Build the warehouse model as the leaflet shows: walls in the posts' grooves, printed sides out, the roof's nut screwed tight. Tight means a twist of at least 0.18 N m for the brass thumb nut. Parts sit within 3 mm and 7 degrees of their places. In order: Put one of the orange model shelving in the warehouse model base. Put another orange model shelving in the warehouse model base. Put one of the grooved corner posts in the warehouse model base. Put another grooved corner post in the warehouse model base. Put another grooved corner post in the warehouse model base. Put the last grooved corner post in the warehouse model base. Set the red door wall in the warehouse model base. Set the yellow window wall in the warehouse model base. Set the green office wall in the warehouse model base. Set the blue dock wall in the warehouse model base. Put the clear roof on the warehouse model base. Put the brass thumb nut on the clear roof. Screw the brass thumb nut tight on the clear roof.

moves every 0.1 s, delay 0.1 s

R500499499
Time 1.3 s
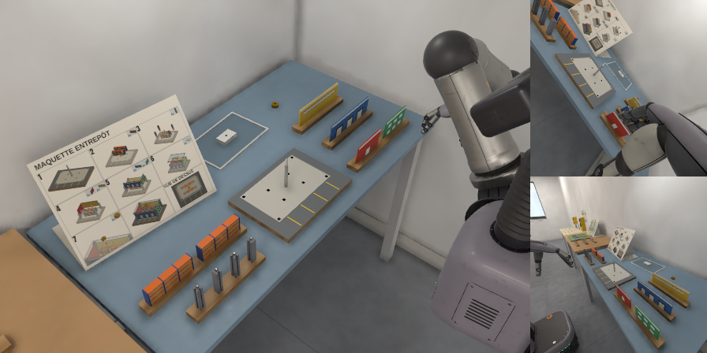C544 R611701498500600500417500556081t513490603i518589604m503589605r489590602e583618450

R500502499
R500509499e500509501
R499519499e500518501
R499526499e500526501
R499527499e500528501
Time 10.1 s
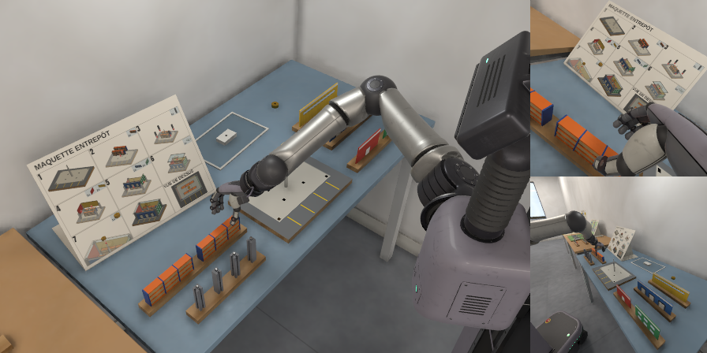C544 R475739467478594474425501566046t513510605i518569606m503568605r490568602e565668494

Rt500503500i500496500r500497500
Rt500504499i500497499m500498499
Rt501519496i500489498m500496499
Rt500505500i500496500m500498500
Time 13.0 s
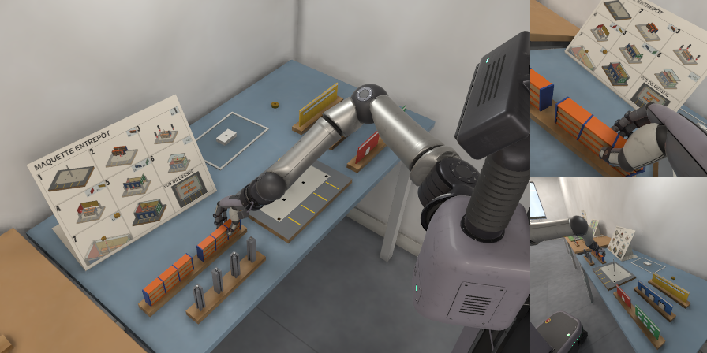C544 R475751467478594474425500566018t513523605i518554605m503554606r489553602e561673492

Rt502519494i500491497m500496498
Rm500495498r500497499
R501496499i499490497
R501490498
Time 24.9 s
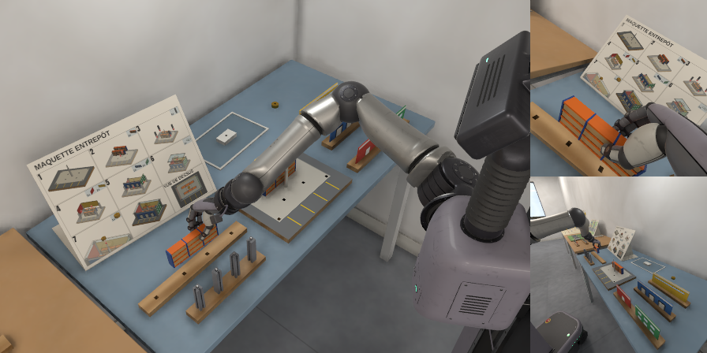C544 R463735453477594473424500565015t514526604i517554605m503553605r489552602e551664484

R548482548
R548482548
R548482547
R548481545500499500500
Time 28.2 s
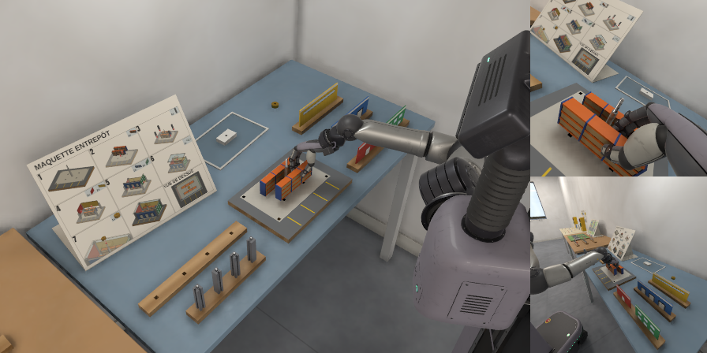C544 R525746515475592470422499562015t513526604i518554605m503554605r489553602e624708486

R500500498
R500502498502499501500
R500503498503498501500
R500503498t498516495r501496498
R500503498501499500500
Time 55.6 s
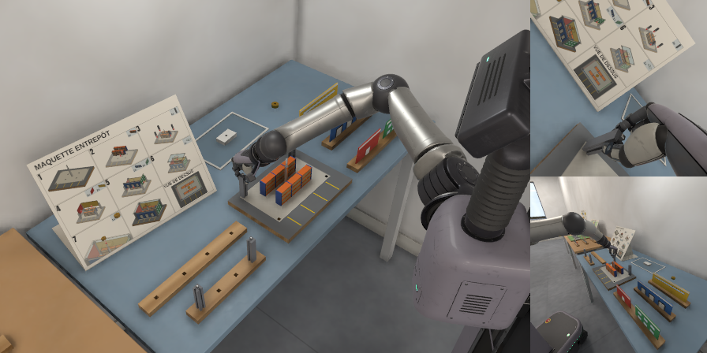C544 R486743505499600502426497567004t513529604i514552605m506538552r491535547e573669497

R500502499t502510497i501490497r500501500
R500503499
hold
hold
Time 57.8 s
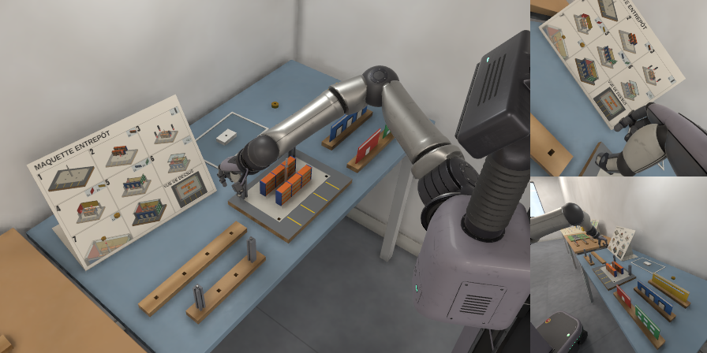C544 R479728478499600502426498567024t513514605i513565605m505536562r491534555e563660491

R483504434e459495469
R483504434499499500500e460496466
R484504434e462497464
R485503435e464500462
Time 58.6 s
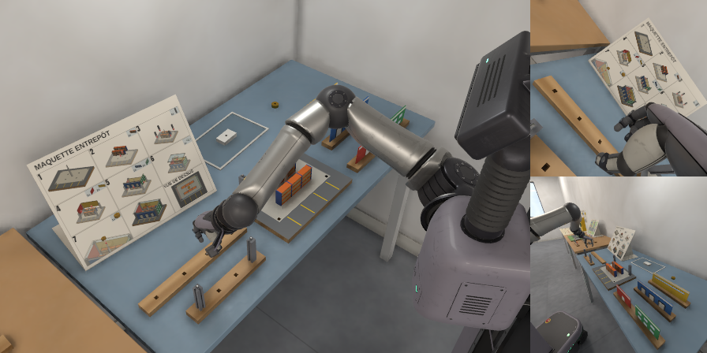C544 R468731435500600500425500566024t513514605i513565605m505536562r491534556e537658467

R489509450
R493512466
R497515480
R500512491
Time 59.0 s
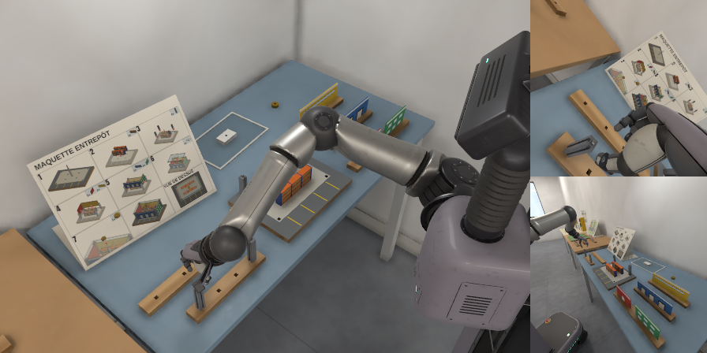C544 R463734418501600500425500566024t513514605i513565605m505536562r491534556e529661454

hold
R501501499
hold
hold
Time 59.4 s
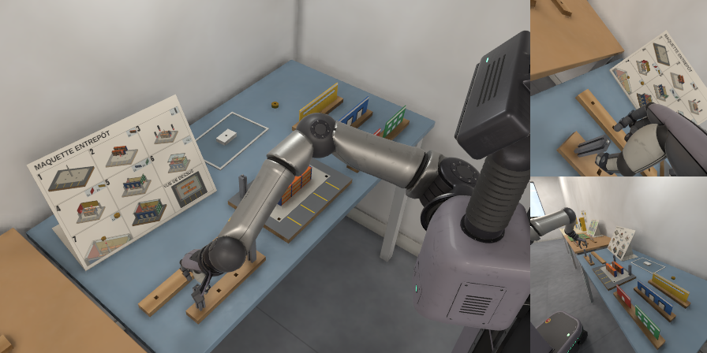C544 R463737416501600500425500566024t513514605i513565605m505536562r491534556e528662451

R500508499t500505500i500496500e499507501
R500517499i500495500e497512499
R500521498t500505500i500495500e496514497
R501518499t500505500i500495500
R501512499i500495500
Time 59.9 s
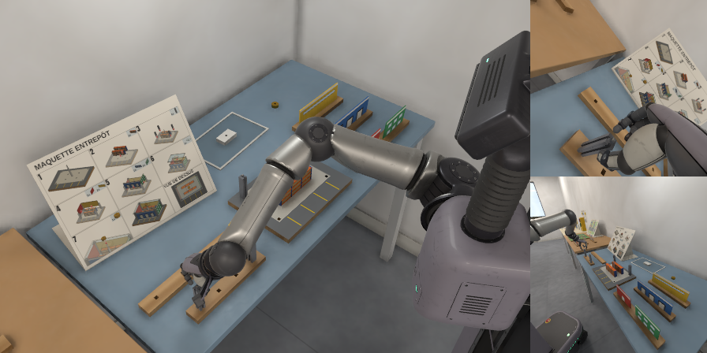C544 R463741416501600500425500566017t513519605i513560605m505536562r491534556e527665451

Rt499505500i499495500
R501503499t499505500i500495500
Rt499505500i500494500
Rt500505500i501494500
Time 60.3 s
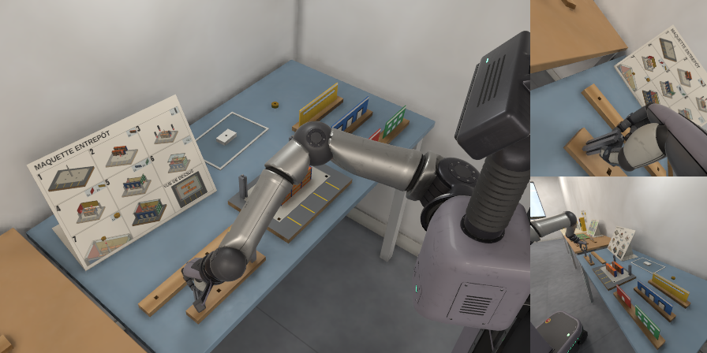C544 R463744416500600500425500566009t513524605i513555606m505536562r491534556e527667451

Rt500505500i500494500
Rt501504499i501496499
R501498499t501508497i501492497m500500499r500500498
R501493499t501511496i502489496m500500497
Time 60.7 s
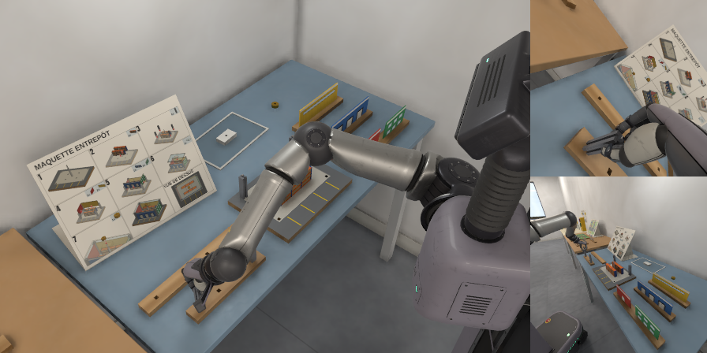C544 R463744416500600500425500566005t512527605i513552606m505536562r491534556e527667451

R500486499r500500497
R500482500m500500497
R500480500t501510497m500500497r500500498
R501480500r500500498
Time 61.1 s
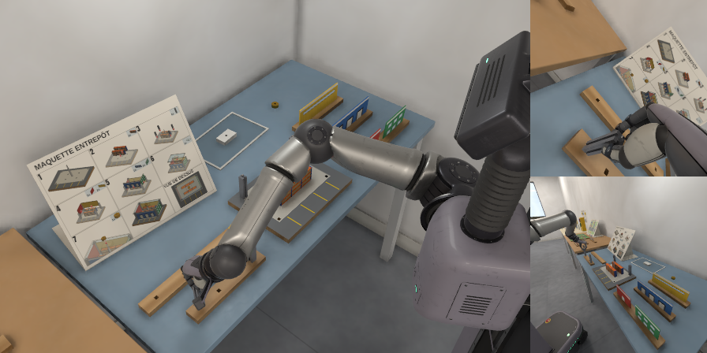C544 R463741416500600500425500566004t512527604i513551606m505536559r491534553e527665451

R501480500m500500497r500500498
R501486499
Rm500500498r500501498
Rm500500498r500501498
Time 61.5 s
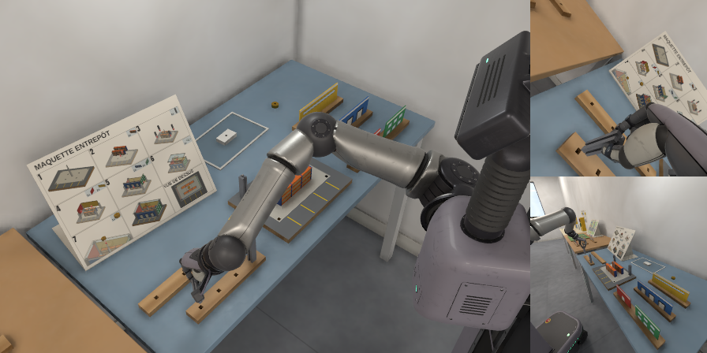C544 R463735416500600500425500566004t512527604i513551606m505537555r491534550e528661452

hold
Rm500501498r500501498
hold
B500500496
B500500485
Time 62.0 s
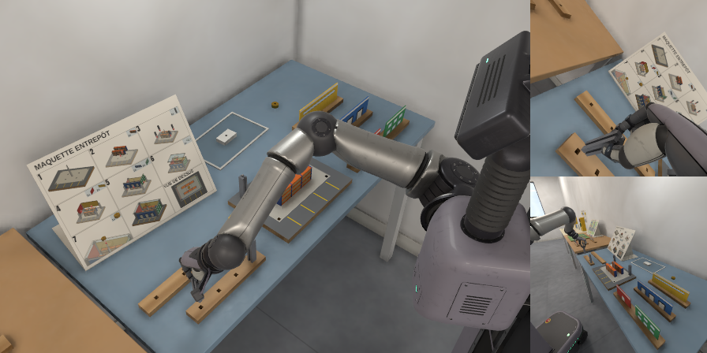C544 R463735416500600500425500566004t512527604i513551606m505538553r491536547e529661452

R501499500 B500499469
B500499453
B500499441
B500499433
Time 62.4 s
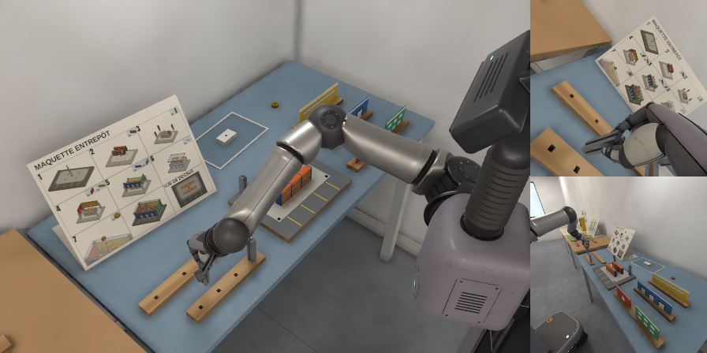C544 R466735430501600500432500573004t512527604i513551606m505538553r491536547e534661458

B500498429
B500498429
B500498435
B499499444
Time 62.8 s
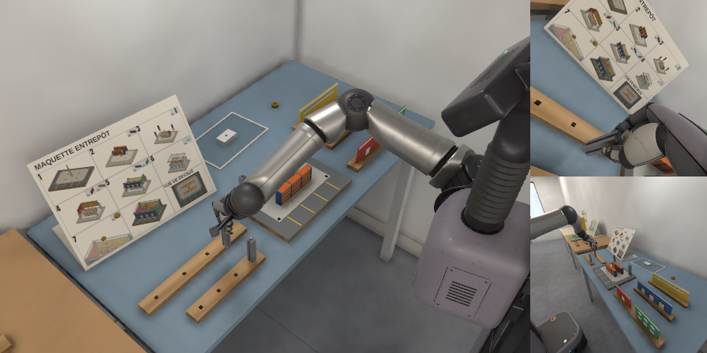C544 R478735458500600500448500585004t512527604i513551606m505538553r491536547e549661471

B499499457
B500500472
hold
hold
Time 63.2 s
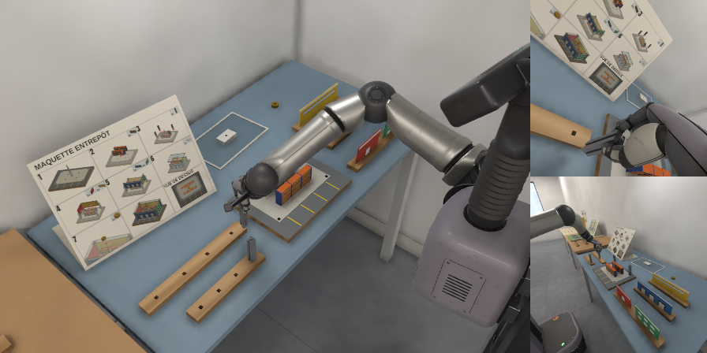C544 R487735472500600500458500591004t512527604i513551606m505538553r491536547e561661478

hold
hold
hold
R501497500
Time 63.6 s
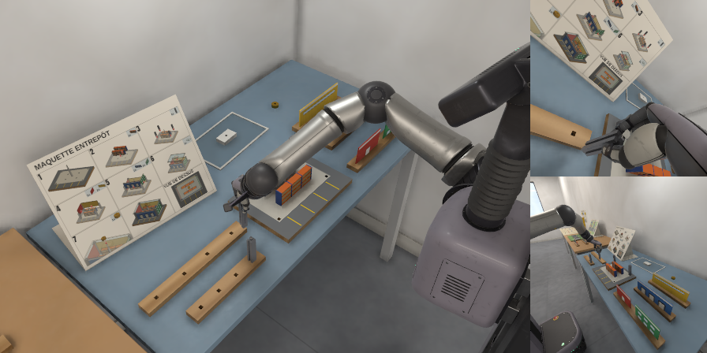C544 R487735471500600500458500591004t512527604i513551606m505538553r491536547e561661478

R503487502500502500500
R508475506500504500500
R519468516500511500500
R532468528500517500500e525482516
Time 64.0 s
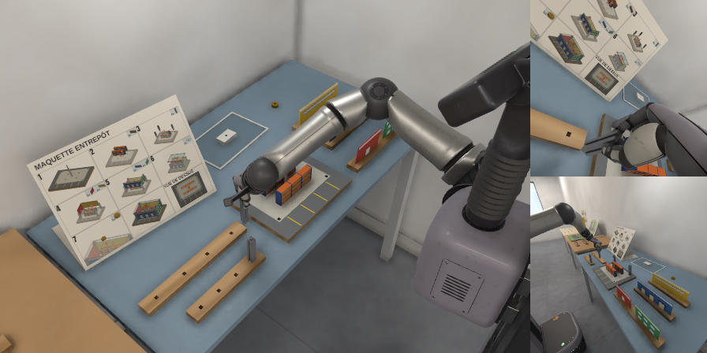C544 R488730473500600500460500592004t512527604i513551606m505538553r491536547e562659478

R542477538500523500500e529487520
R547487544500526499500e532492522
R549496545501528499500t502510497e530496520
R549499545501529499500e530499519
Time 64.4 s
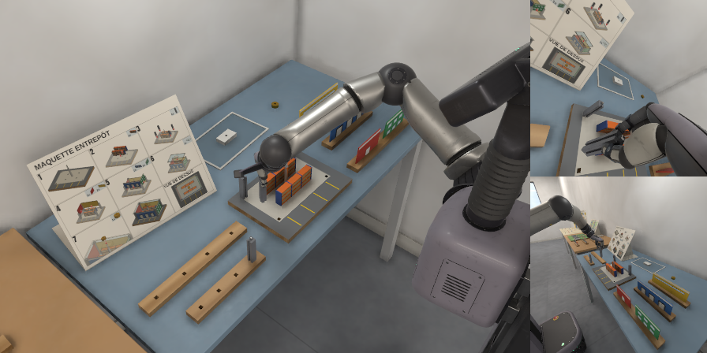C544 R501723485500600499485501599004t512527604i513551606m505538553r491536547e571654484

R549501544501529499500e530501518
R549501544500528499500e531501517
R550501544500528499500e533503517
R551500545501528499500
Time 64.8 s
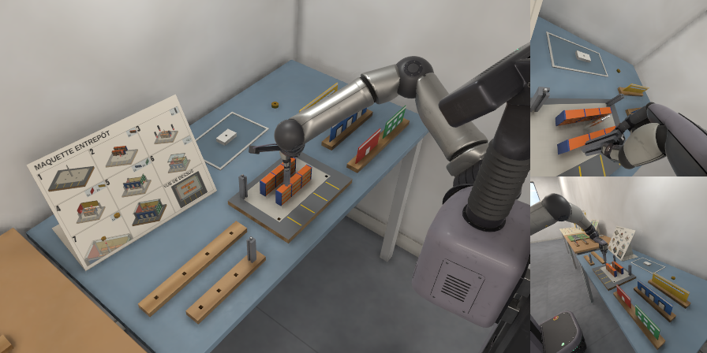C544 R518724501501600499517500598004t513527604i513551606m505538553r491536547e582654490

R551501545501529499500
R550504545501528499500
R547512543501527499500e526513512
R544522539501524499500
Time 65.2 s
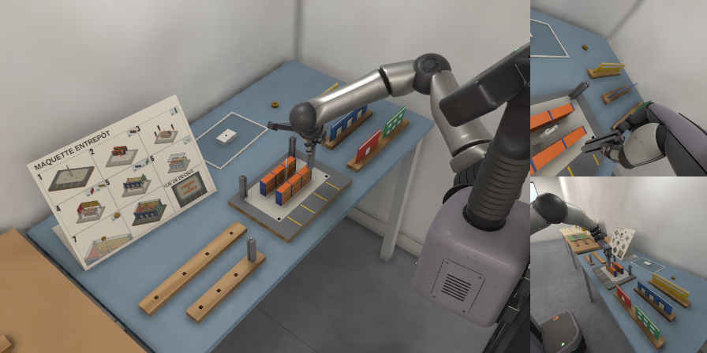C544 R534725516501600500548500588004t513527604i513551606m505538553r491536547e593655495

R533533530501519499500
R522538519501512500500
R510535508500506500500
R504527502500503500500
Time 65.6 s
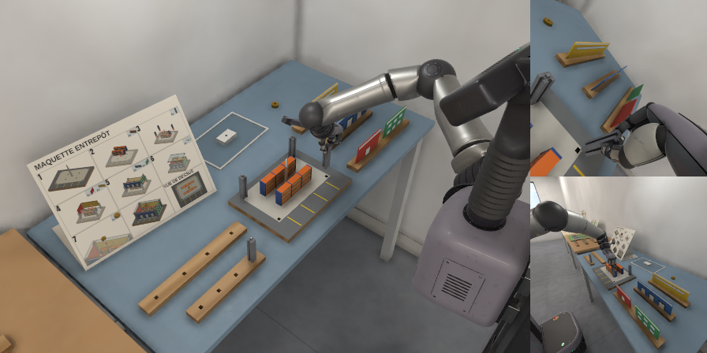C544 R545735526502600500565499576004t513527604i513551606m505538553r491536547e597661498

R501516499
hold
R500502499
hold
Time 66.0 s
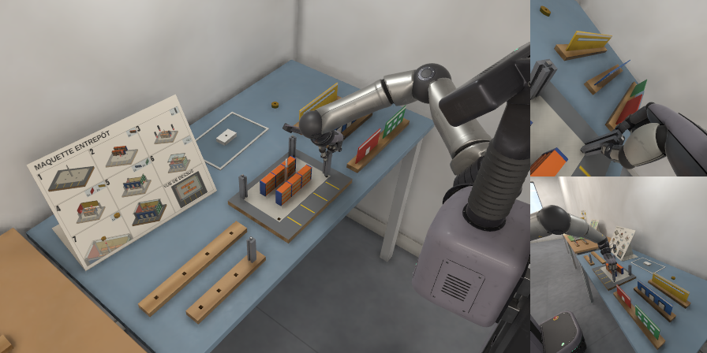C544 R546741526502600500567499575004t513527604i513551606m505538553r491536547e596664499

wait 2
R500498499500499500500
R501498498500498499500
hold
R501500499
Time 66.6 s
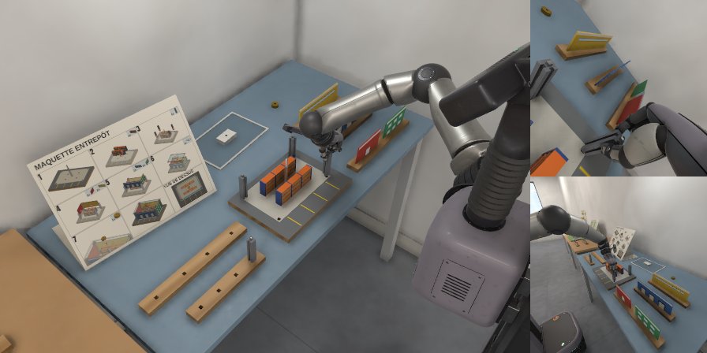C544 R546741526502600500566499575004t513527604i513551606m505538553r491536547e596664499

hold
R501501499
R501501499
R501502498
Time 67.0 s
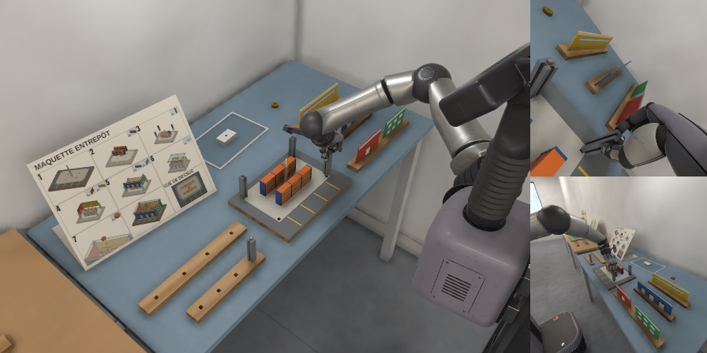C544 R546742526503600500565498576004t513527604i513551606m505538553r491536547e596664499

R500502499
R500503499
R500503499
R500503499
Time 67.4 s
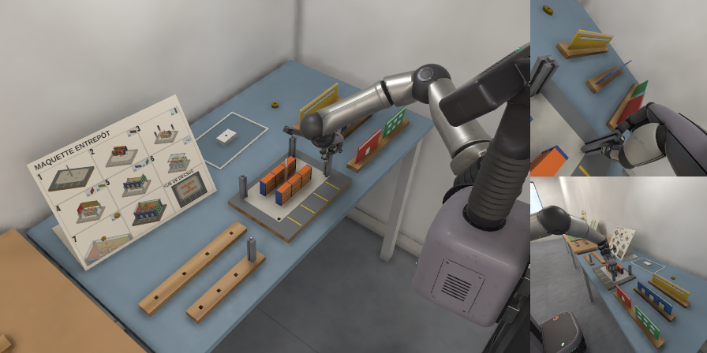C544 R546743526503600500565499576004t513527604i513551606m505538553r491536547e595664499

R500503499
R500502499
R500502499
hold
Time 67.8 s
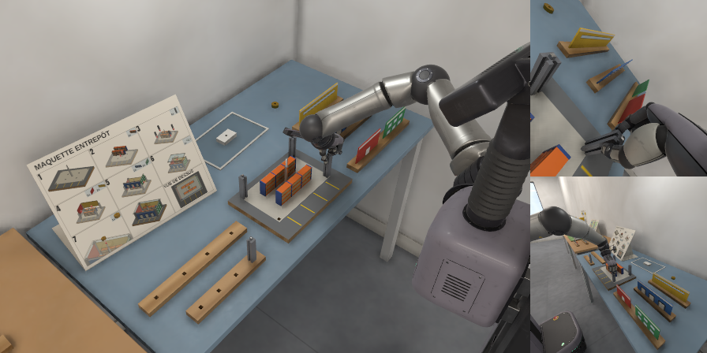C544 R546744526503600500565498576004t513527604i513551606m505538553r491536547e595664499

hold
hold
R500498499t500507498i501492497
R501497499t500502499i500497499
Rt500499500i500501500
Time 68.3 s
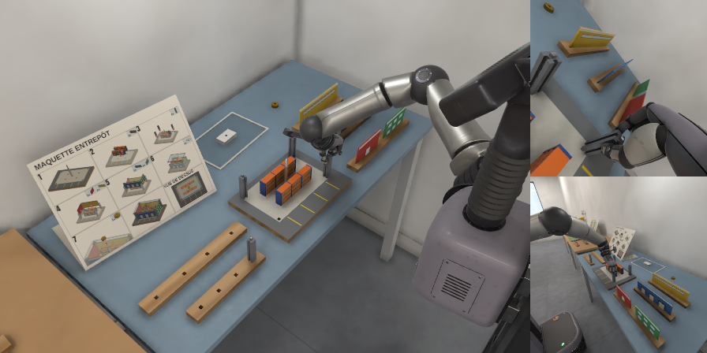C544 R546744526503600500565498576004t513527605i513551606m505538553r491536547e595665499

R501496499t500498500i500502500
R500495499t500497500i500503500
R500491499t501496500i500504500
R500481499t500489500i500512500m500499504r500499504e507494500
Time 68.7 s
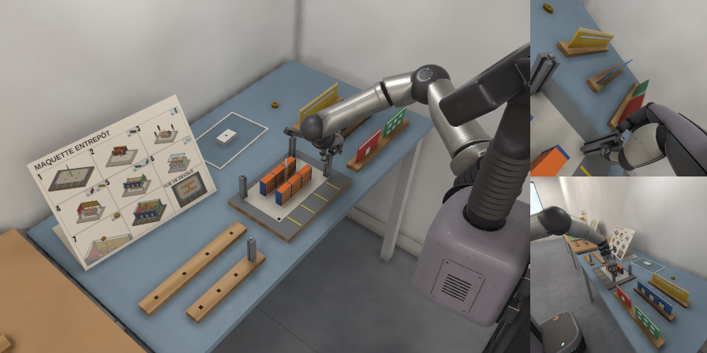C544 R546743526503600500565498576008t513524605i513553606m505538553r491536547e595664499

R500469498500499500500t500491500e511490500
R497454493500496500500m500500505r500499505e514485499
R492445485500492500500m500500505r500499504
R482451471500484500500m500500505r500499504
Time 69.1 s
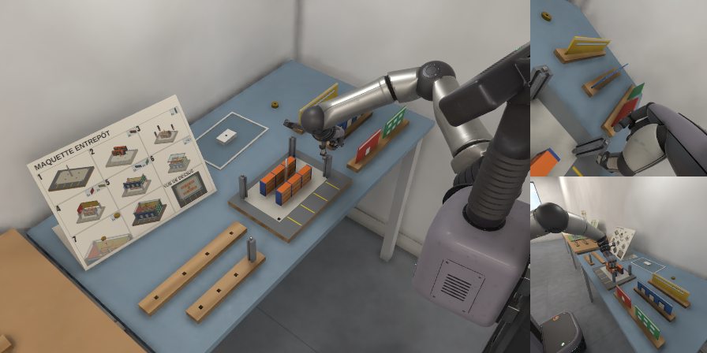C544 R546735526503600500564499577023t513515605i513564606m505537557r491535551e598661499

R472465457500477500500
R465483448499470500500m500500502e487486492
R461496444499468500500e481491492
R460503444499466501500e477495492
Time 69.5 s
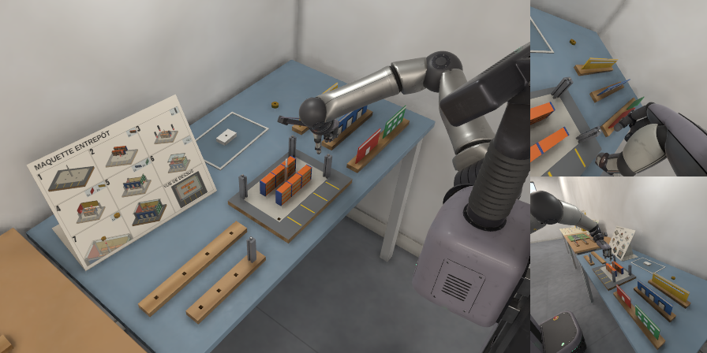C544 R538722514502600500545499589024t513514605i513565606m505537562r491534555e598654496

R459507444499466501500e474496491
R459509443499466501500e471497489
R459510443499466501500e469499488
R459510442499466501500e468500486
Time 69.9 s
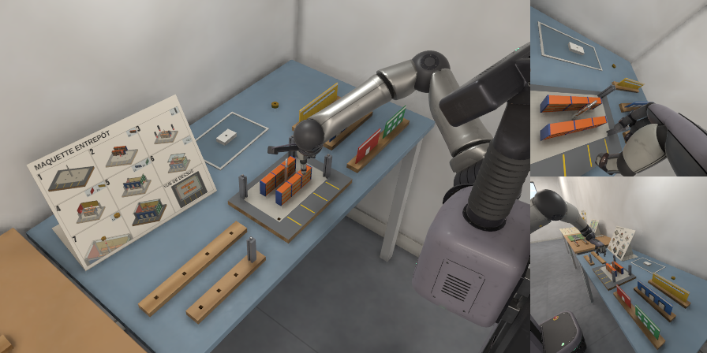C544 R525724496502600500508500600024t513514605i513565606m505537562r491534555e590652493

R459509442499466501500e468501485
R460508442499466501500e468502483
R461507441499467501500e469503482
R461507441499467501500e470503481
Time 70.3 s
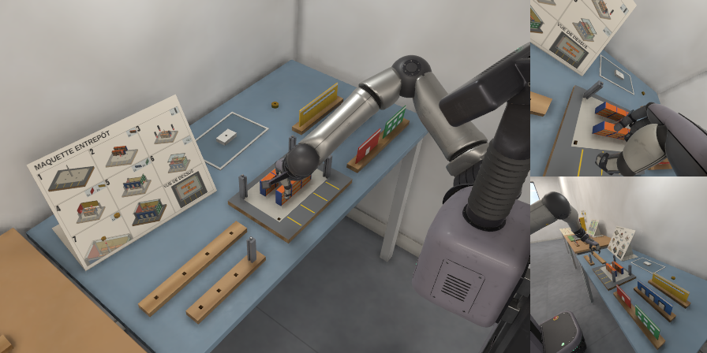C544 R511727477501600500469501595024t513514605i513565606m505537562r491534555e579653488

R462508442500467501500e470506481
R466510447500469501500e473508482
R472512455500474501500e477510485
R481515469499482501500
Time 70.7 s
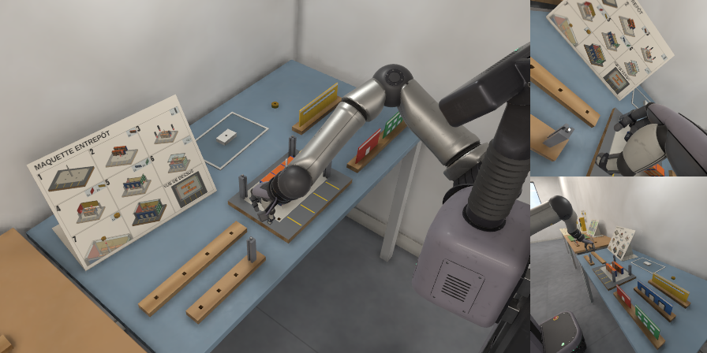C544 R497731456501600500433501574024t513514605i513565606m505537562r491534555e566655480

R489516482499490501500
R495513492
hold
hold
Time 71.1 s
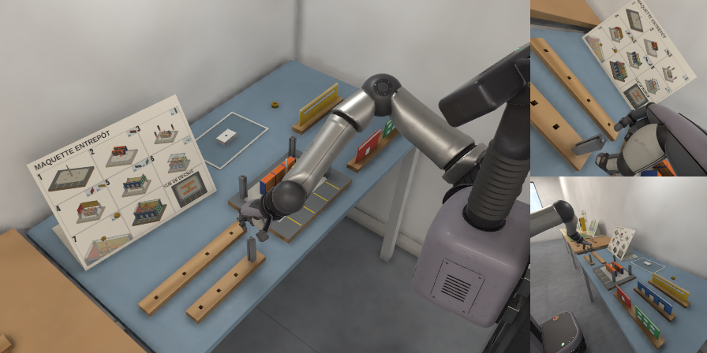C544 R493735450500600499424501565024t513514605i513565606m505537562r491534555e563658478

hold
hold
R500510499t500505500i500495500
R499519500
R498523500501499500500t499505500i499495500
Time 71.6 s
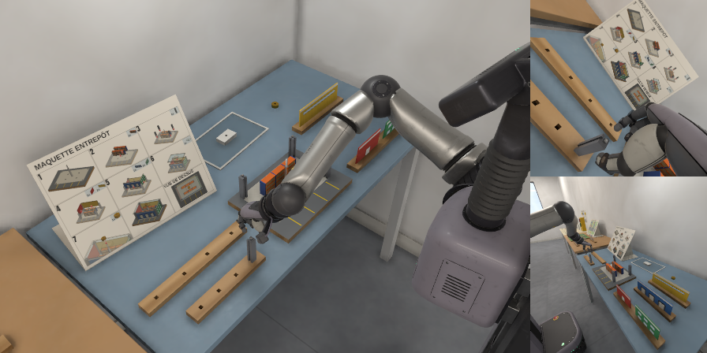C544 R493736450500600499424501565022t513515605i513564606m505537562r491534555e563658478

R499520500t499504500i499495500
R499513499t500504500i500494500
R500508499500500500500t500505500i500494500
R500504499t500505500i500494500
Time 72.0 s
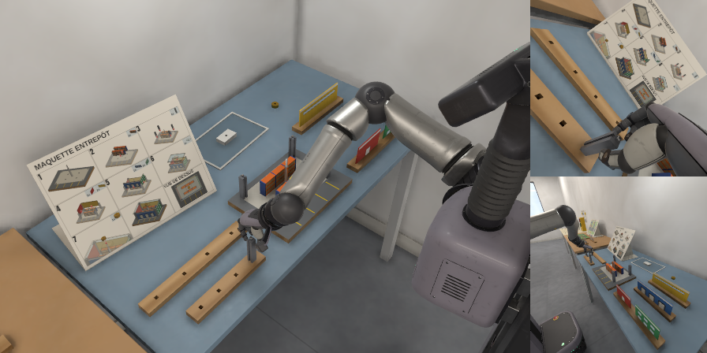C544 R492743450500600500424500565013t512521605i513557606m505537562r491534555e561662477

Rt500505500i500494500
Rt500505500i501493500
Rt500501500i501496500
Rt500505499i501494498
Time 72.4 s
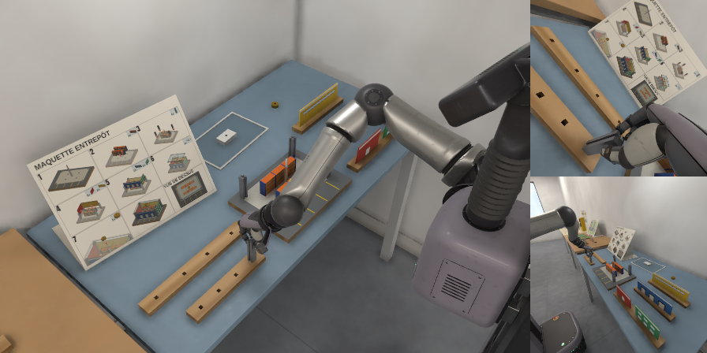C544 R492744450500600500424500565006t513526605i513551606m505537562r491534555e560662477

R500499499t501510497i501490496m500500497r500500498
R500493499t501512496i501490496
R500486500500501500500t501513496i502489496r500500497
R501479503500505500500m500500497e506491503
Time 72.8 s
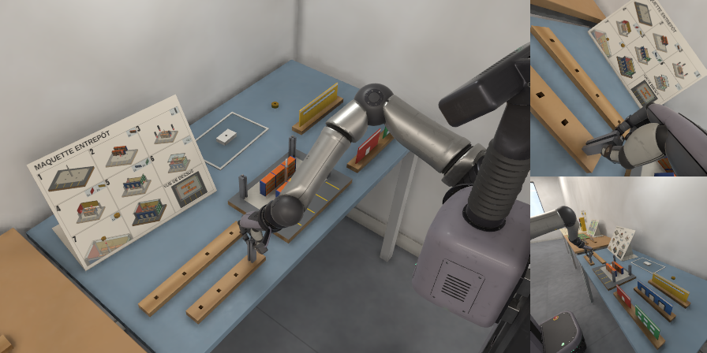C544 R492744450500600500424500565004t513526605i513550606m505537560r491534554e560662477

R503476508500511500500t501511497r500500498
R507479514500519500500m500500497r500500498
R510484518500526500500
R512491521500530500500m500500498r500500498
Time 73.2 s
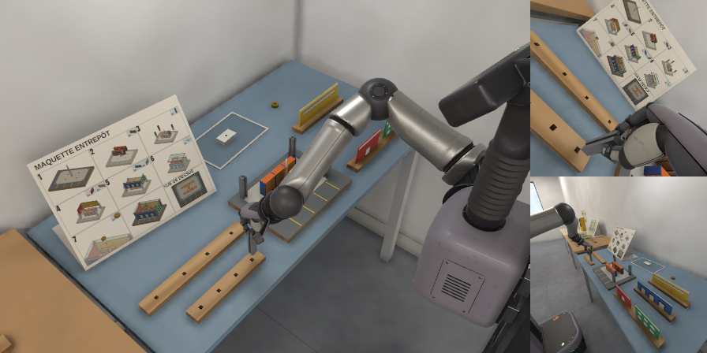C544 R493737452500600499431500573004t512526605i513550606m505537557r491534551e562659478

R513495523501532500500e500500500
R513498524501533500500m500500498r500501498e499504501
R514499525501533500500
R514499525500533500500
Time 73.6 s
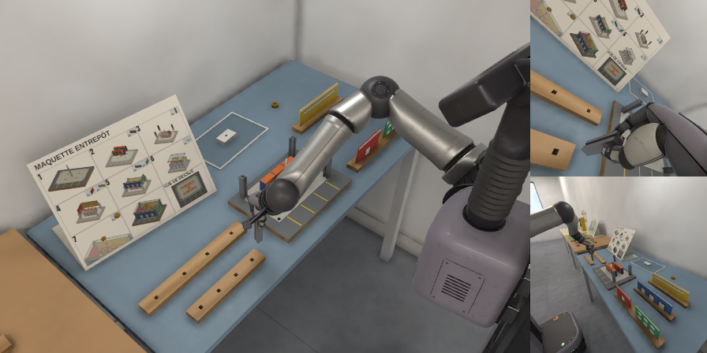C544 R497735460500600500461500592004t512526605i513550606m505537555r491534549e562658478

R514499524500533500500m500501498r500501499
R514499524500533499500
R514499524500533499500e500508503
R514499524500533499500e500508503
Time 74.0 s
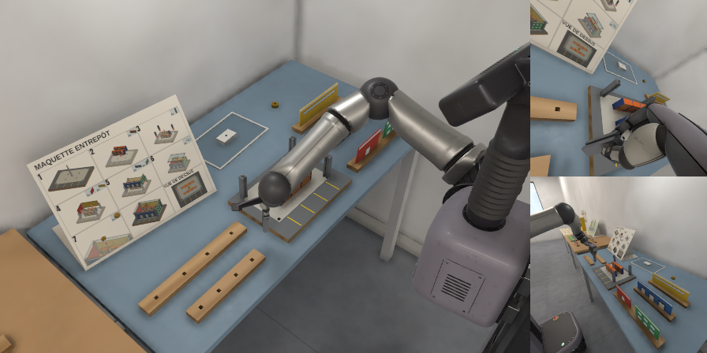C544 R502735469499600499498501600005t512526605i513550606m505538553r491535548e562659478

R514499524501533500500e500510504
R513500524501533500500
R513501523501532500500
R512503522500529500500
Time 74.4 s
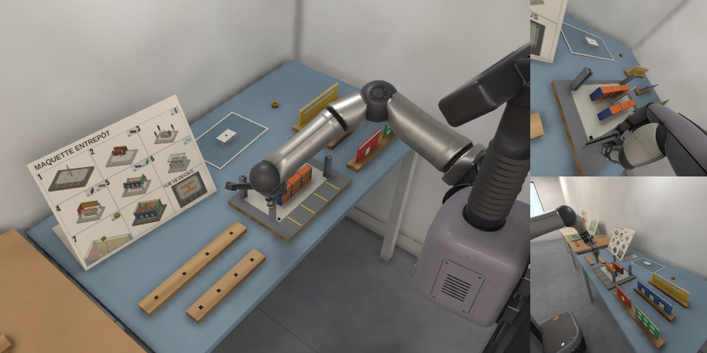C544 R506735477500600500536500593005t512526605i513550606m505538553r491535547e563662480

R511507519500525500500
R507512513500518500500
R504515507t502512497r500501499
R501512502500504500500
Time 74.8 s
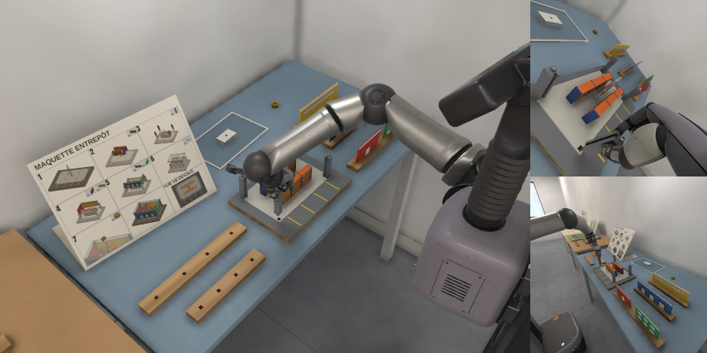C544 R510737484500600500562500578005t512526605i513550606m505538553r491535547e563665481

hold
hold
hold
hold
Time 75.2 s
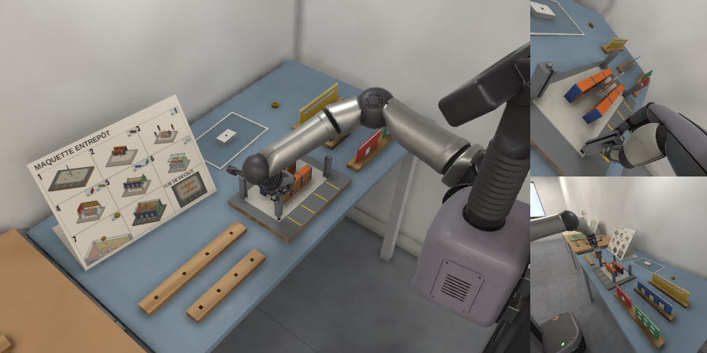C544 R510741485500600499565501576005t513527605i513550606m505538553r491536547e562667480

R501500499500501500500e501504502
R501500498500502500500
R501501498499502500500
R501501498
R501502499
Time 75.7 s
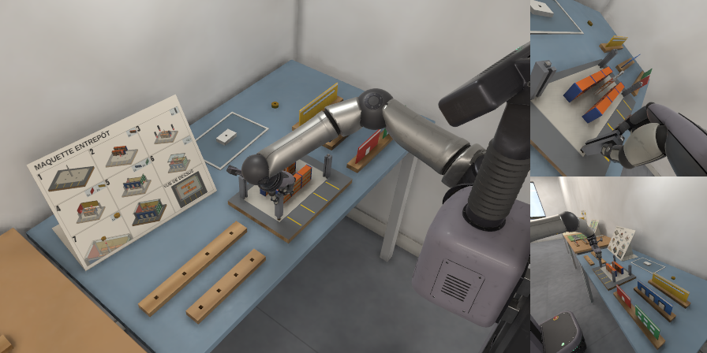C544 R510741484500600499566501575005t513527605i513550606m505538553r491536547e562668481

R501502499
R501503499
hold
R500503498
